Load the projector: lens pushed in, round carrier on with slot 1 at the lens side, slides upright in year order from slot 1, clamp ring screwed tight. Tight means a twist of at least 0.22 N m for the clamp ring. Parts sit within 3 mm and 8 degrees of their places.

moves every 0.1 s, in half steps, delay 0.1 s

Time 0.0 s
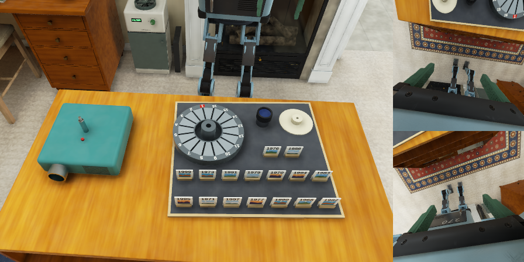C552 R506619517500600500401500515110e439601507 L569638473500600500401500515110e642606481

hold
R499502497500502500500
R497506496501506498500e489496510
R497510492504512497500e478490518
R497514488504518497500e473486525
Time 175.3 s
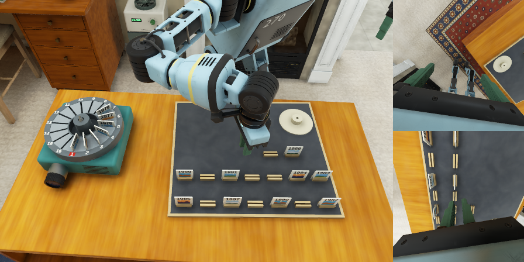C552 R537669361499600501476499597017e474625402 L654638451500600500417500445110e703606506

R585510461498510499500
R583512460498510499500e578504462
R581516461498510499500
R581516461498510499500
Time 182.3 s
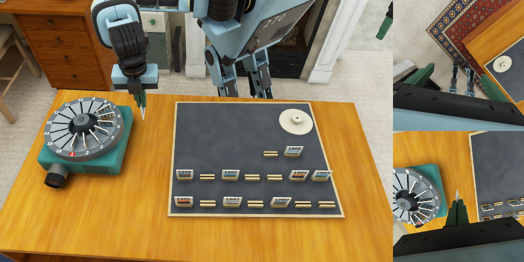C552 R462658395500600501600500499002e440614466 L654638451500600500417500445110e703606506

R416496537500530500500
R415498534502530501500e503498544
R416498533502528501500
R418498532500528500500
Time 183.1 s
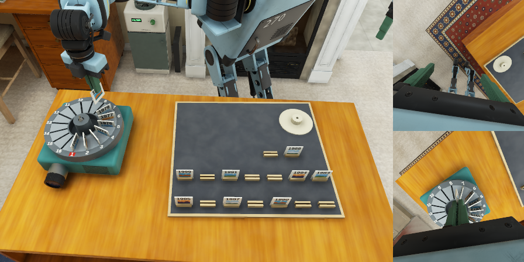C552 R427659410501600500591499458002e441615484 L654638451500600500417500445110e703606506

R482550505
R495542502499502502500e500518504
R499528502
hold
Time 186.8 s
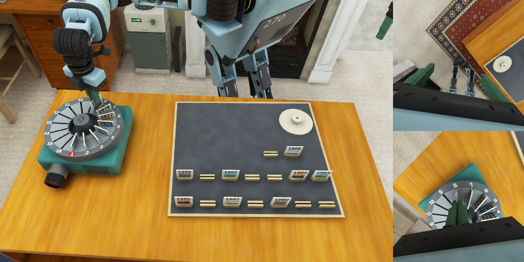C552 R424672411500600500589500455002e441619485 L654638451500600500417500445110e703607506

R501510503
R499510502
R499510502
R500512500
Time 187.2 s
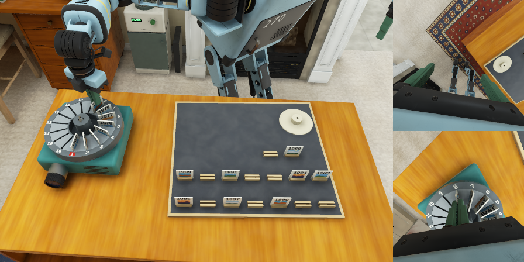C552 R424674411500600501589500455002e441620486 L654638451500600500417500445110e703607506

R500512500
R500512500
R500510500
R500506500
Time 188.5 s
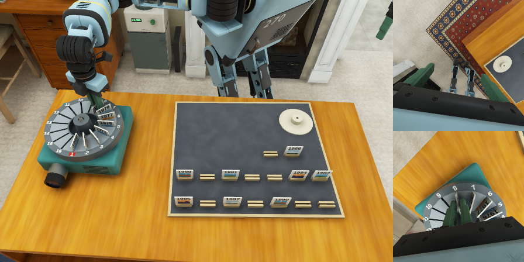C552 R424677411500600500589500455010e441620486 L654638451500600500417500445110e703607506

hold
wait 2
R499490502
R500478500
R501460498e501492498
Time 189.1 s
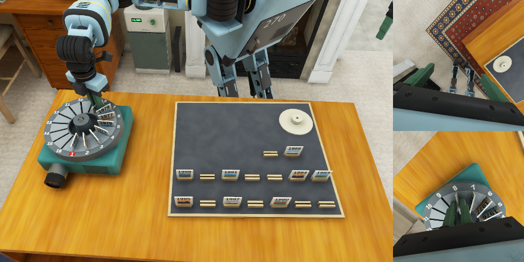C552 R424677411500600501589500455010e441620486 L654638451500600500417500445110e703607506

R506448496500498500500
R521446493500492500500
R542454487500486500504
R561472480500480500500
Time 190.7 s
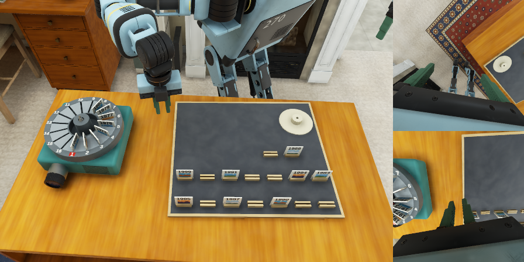C552 R481665393500600501598500521018e440617458 L654638451500600500417500445110e703607506

R595502473500470500500
R593502474500468500500
R588502474500468500500
R588506474501470498500
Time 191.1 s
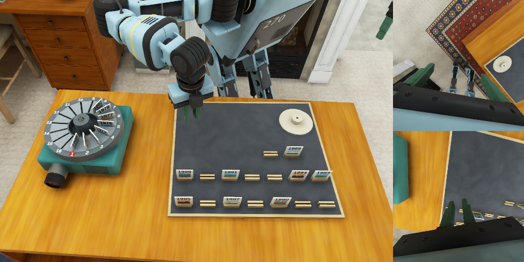C552 R501665387500600501590500543018e445618439 L654638451500600500417500445110e703607506

R588508474499470497500
R590510474498470499500
R592512475500468500500
R593512474500468500500e561512423
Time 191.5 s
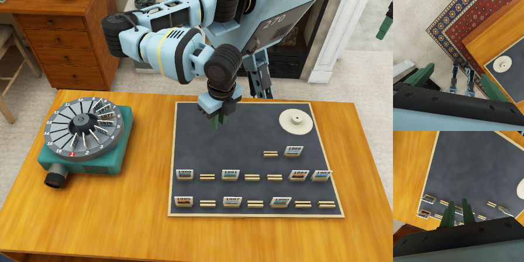C552 R520667382500600501578500562018e455621421 L654638451500600500417500445110e703607506

R589512472498470499500
R589510472498470499500
R588512474500468500500
R591512473500468500500
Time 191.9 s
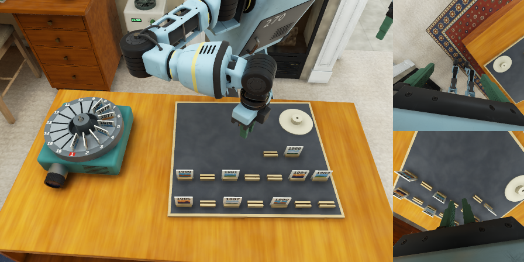C552 R540669376500600501561500579018e470624405 L654638451500600500417500445110e703606506

R592516471500470500500e580508450
R589514472498470499500
R586510468498470499500
R589510472498470499500
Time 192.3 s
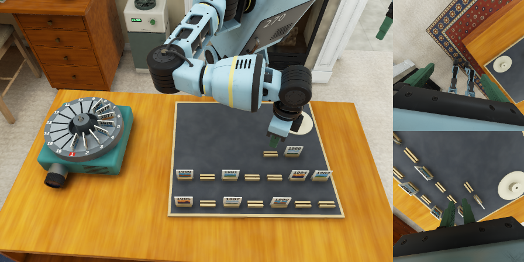C552 R559672370499600501541500591018e487626394 L654638451500600500417500445110e703606506

R593512474501468498500
R593510474501468498500
R589512472498470499500
R577520473498474499500
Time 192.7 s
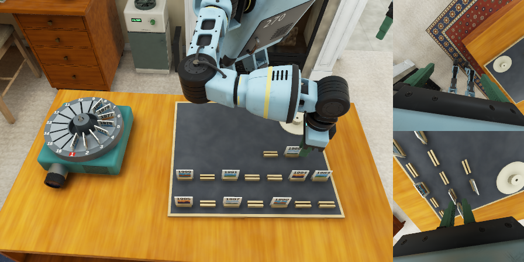C552 R579675364500600501519499598018e507628388 L654638451500600500417500445110e703606506

R562530477498478499500
R544540483498484499500
R527546486498490499500
R512542493
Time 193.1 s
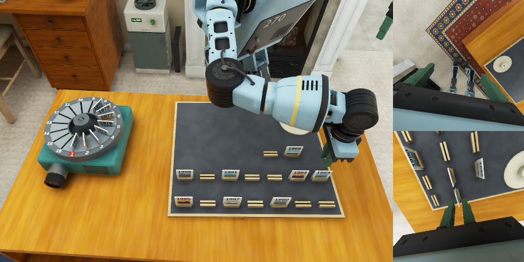C552 R593681359500600501502499600018e522631387 L654638451500600500417500445110e703606506

R504530495
R501516498
hold
hold
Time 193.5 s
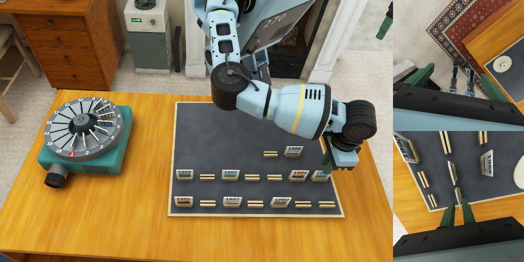C552 R595687358500600500501500600018e524634387 L654638451500600500417500445110e703606506

hold
R502506501500498500503
R504514500500498500495
R504522500
R503524499500500500493
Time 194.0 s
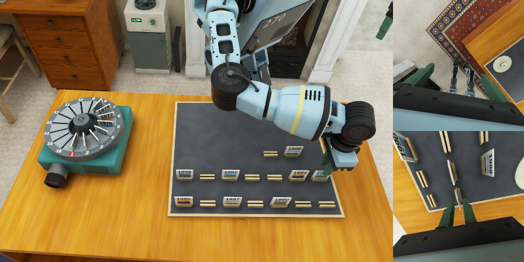C552 R595689358500600500500500600018e524634387 L654638451500600500417500445110e703606506

R500520500
R500514500
R500508500
hold
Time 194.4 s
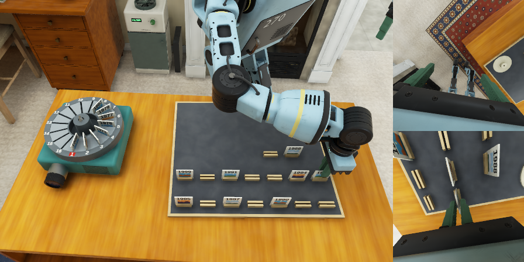C552 R596693358500600500500500600011e525636388 L654638451500600500417500445110e703606506

hold
R500500500500500500489
hold
hold
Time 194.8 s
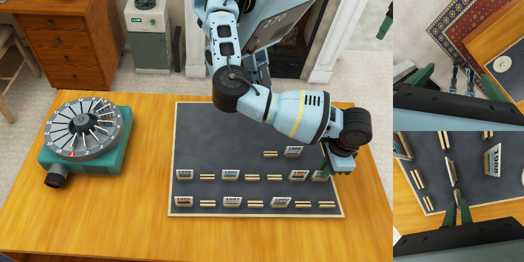C552 R596694358500600500500500600009e525636388 L654638451500600500417500445110e703606506

R500500500
hold
hold
R500490500
R500476500
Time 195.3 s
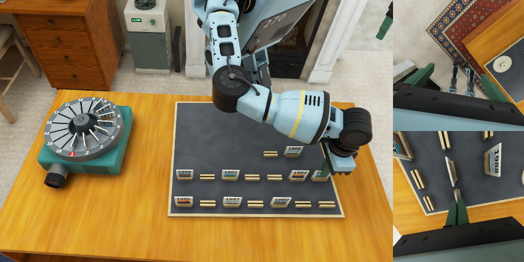C552 R596694358500600500500500600002e525636388 L654638451500600500417500445110e703606506

R498456499
R497440501e494466495
R495422502500502500500
R489416504500504500500
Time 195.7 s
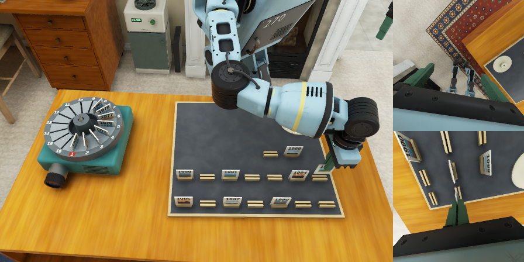C552 R595683358500600500500500600002e524632387 L654638451500600500417500445110e703606506

R476426508500506500500
R459450516502510501500
R439472522502516501500
R423484525500522500500
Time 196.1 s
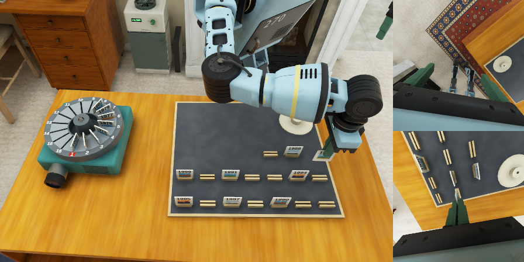C552 R589669361500600500506500600002e519626386 L654638451500600500417500445110e703607506

R412490526500524500500
R408490525502524501500
R407492526502524501500
R409494527502524501500
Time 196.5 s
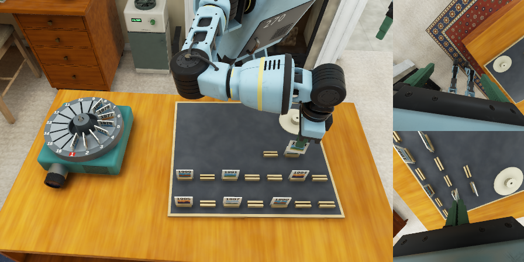C552 R570667366500600500524500597002e500625389 L654638451500600500417500445110e703607506

R408494529502524501500
R407492531502524501500
R407492528500524500500
R407494526500524500500
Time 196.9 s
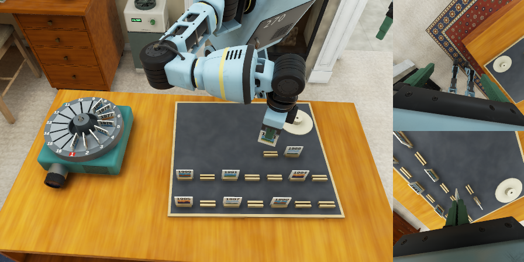C552 R550665372500600500541500591002e481624397 L654638451500600500417500445110e703607506

R409492527502524501500
R411490528502522501500
R411490528502524501500
R409490527500524500500
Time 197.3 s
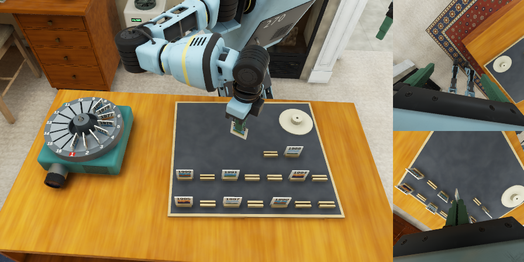C552 R530663378500600500556500583002e464623410 L654638451500600500417500445110e703607506

R410492526500524500500
R414494523500524500500
R412496526502524501500e456494579
R410496530502524501500
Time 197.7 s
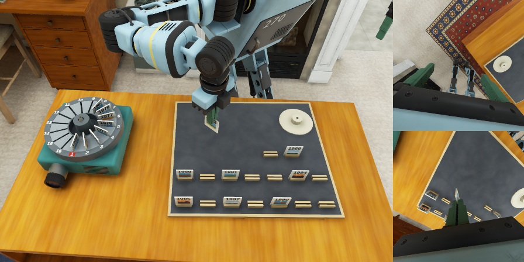C552 R511662384501600500570500571002e451620427 L654638451500600500417500445110e703607506

R410494530500524500500
R411492528500522500500e471498584
R414490527502522501500
R412486526501524503500
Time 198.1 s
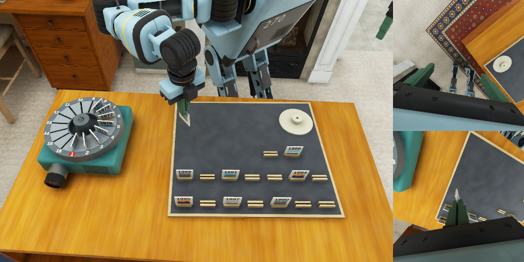C552 R491660390501600500582499558002e443619446 L654638451500600500417500445110e703607506

R409488527499524502500
R407494526500524500500e491478578
R407494526500524500500
R409492527500524500500
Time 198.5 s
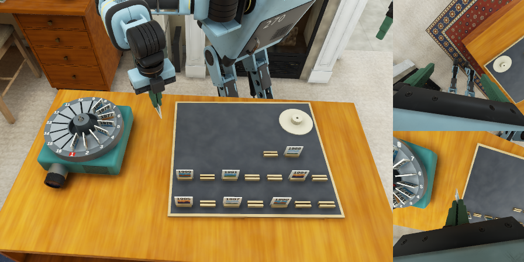C552 R472658396501600501591499542002e440616463 L654638451500600500417500445110e703607506

R411494528500524500500
R413496529501524503500e501502549
R415496530501524503500
R416496531500524500500
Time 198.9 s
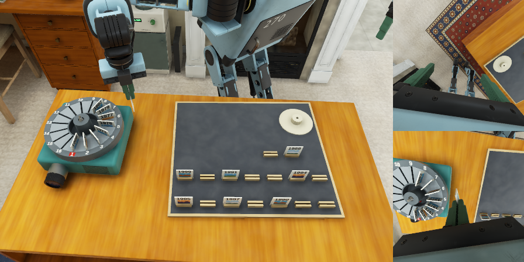C552 R453657402500600500597500525002e440615475 L654638451500600500417500445110e703607506

R415494530500524500500
R411492528500524500500e503500526
R410494526501524503500
R413500525501522503500
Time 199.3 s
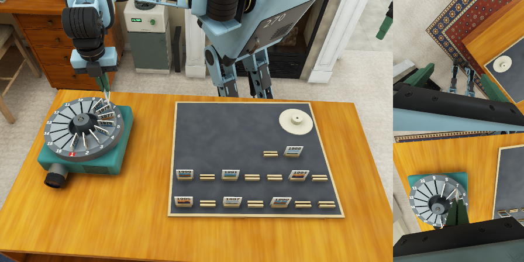C552 R434656408501600500600499507002e441614483 L654638451500600500417500445110e703606506

R425516522500520500500
R440530518500516500500e501514507
R461542512499510502500
R480548506
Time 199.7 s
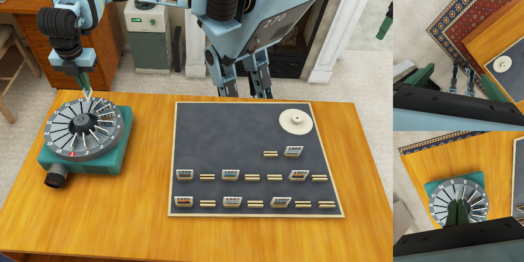C552 R419660412501600501600499494002e441615485 L654638451500600500417500445110e703606506

R493540501
R498528499500502500500
R500514500
R500504500500500500500
